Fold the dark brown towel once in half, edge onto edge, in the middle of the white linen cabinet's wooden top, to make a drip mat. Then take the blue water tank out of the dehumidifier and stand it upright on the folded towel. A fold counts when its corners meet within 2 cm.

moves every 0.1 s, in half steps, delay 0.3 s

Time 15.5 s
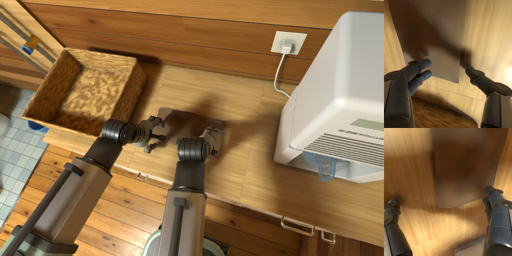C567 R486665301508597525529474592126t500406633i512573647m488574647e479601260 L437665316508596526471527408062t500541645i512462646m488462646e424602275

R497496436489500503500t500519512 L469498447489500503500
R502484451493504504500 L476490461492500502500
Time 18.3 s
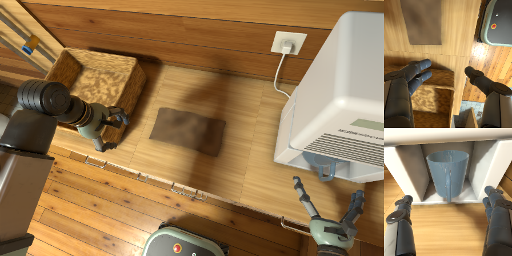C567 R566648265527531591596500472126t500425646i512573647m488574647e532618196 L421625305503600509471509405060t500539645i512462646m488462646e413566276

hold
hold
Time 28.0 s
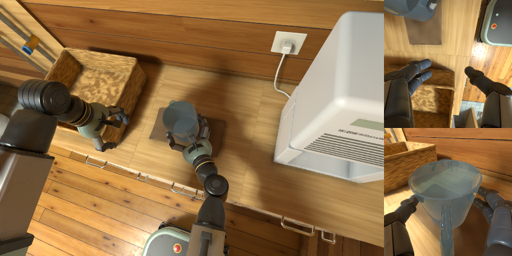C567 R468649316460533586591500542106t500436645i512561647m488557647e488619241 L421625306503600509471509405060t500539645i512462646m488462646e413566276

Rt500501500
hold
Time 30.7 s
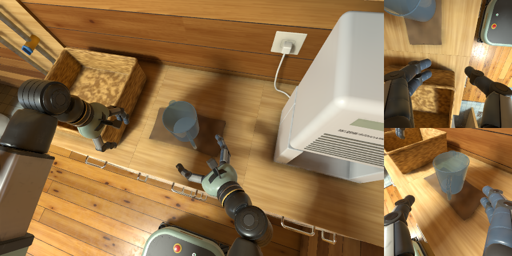C567 R481637290453550573584500554124t500429645i512570647m488570647e501599223 L421625306503600509471509405060t500539645i512462646m488462646e413566276

done
